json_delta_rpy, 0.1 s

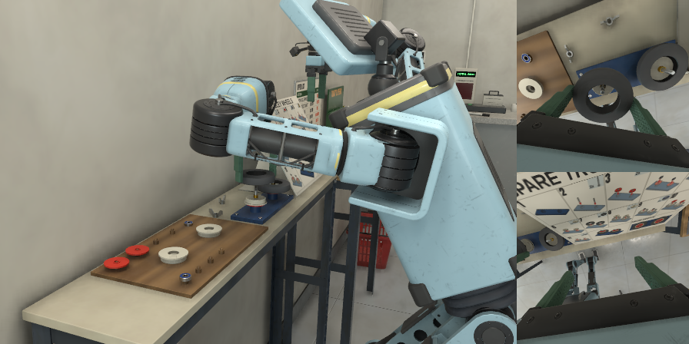R 365 -300 285, 0 0 -100, 0 -100 0, 110. L 424 34 105, 0 0 -100, -51 -86 0, 99. Base. Camera -41 1190 421, 36 -90 -24, -93 -38 2

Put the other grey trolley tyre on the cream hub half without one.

{"left": {"position": {"x": -1.0, "y": 0.5, "z": -4.7}, "grip": 0.81}}
